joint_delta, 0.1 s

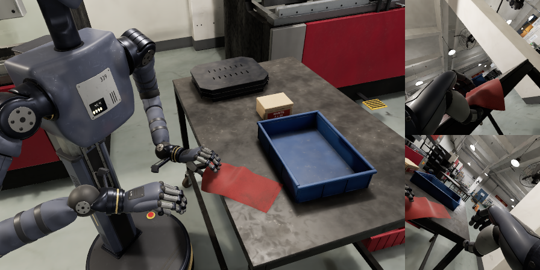R joints 5 55 -30 136 -151 30 -161, 437 -109 995, 44 38 -82, 58 57 58, 36, tips 15 21 125, 21 72 125, 4 72 125, -12 73 121, -27 75 109. L joints -28 26 -35 111 -111 -49 119, 382 159 854, 86 3 -51, -51 -2 -86, 49, tips 15 -15 124, 21 -79 125, 4 -79 125, -13 -79 121, -28 -81 110. Torso joints 747. Camera 810 -461 1616, -46 64 -61, 84 54 -8

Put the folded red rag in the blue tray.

R500500500500500500500501t500500499i500500500m500501500l500500500 L493500501509504503489491t500496500i500504500m500505500r500504500l500502500
